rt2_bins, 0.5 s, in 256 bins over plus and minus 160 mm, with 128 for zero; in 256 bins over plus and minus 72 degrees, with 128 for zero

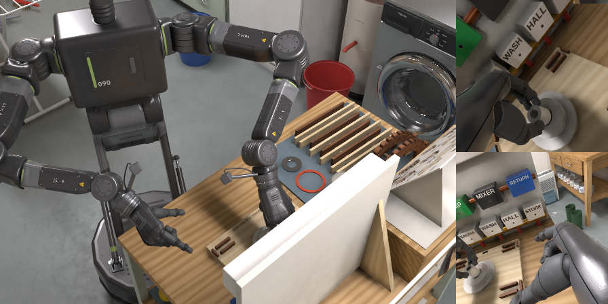R 554 82 1013, 4 82 -58, 100 -5 0, 72, tips 15 -12 123, 15 105 124, 6 44 74, -10 40 66, -22 39 60. L 567 314 939, 0 4 -100, -99 -12 -1, 22, tips 15 -26 124, 24 -62 125, 6 -63 125, -10 -43 56, -22 -42 51. Base. Camera 1331 5 2107, -67 17 -72, 27 96 -2

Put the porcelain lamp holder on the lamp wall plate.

0 128 128 128 128 128 128 65 128 128 128 128 128 128 128 128 128 128 128 128 128 128 128 129 128 118 130 128 128 239 128 128 128 128 128 128 128 128 128 128 128 128 128 128 128 128 128 128
